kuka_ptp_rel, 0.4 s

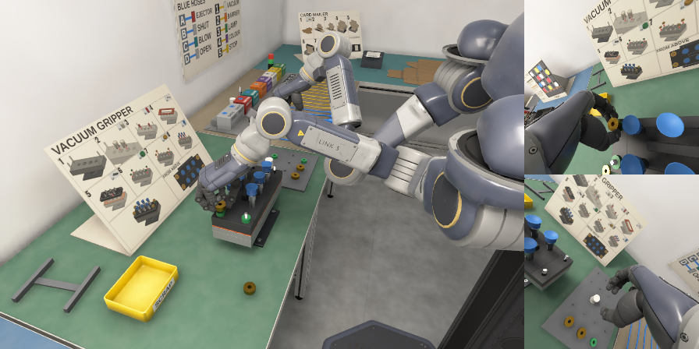R joints -21 50 45 111 -14 -115 -43, 490 -248 993, 1 0 -100, 98 21 1, 32, tips 15 23 124, 24 70 125, 7 70 126, -10 40 66, -21 39 60. L joints -71 63 71 98 -73 -75 14, 514 94 940, 0 -1 -100, -86 -52 0, 18, tips 14 -30 124, 24 -62 125, 6 -64 125, -10 -41 57, -21 -41 52. Torso joints 556. Base. Camera 210 572 1411, 32 -75 -57, -92 -40 0

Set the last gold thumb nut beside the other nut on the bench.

R: GRIP(32.3)
L: PTP_REL {A1 1.33, A2 1.21, A3 -2.16, A4 -6.35, A5 -10.22, A6 -4.85, A7 19.62}
L: GRIP(3.7)
L: SET_thumb({thumb_x 0.6, thumb_y 1.4, thumb_z 0.5})
L: SET_middle({middle_x 0.4, middle_y 1.2, middle_z 0.1})
L: SET_little({little_x -0.6, little_y -0.8, little_z -1.4})
